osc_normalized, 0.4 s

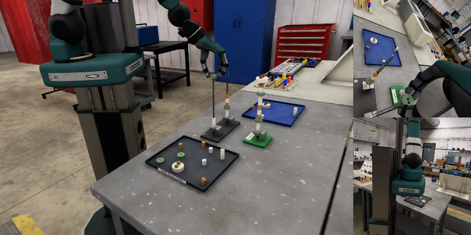R -24 483 263, 3 0 -100, -18 98 -1, 22, tips 16 27 124, 21 64 125, 4 64 126. Base. Camera 812 495 473, -89 -17 -42, -16 98 -8

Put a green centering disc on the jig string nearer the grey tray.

[0.006, -0.001, -0.026, 0.000, 0.000, 0.000, 0.86, -0.006, -0.001, 0.000, 0.000, 0.000, 0.000, 0.000, 0.000, 0.000, 0.000, 0.000, 0.000]
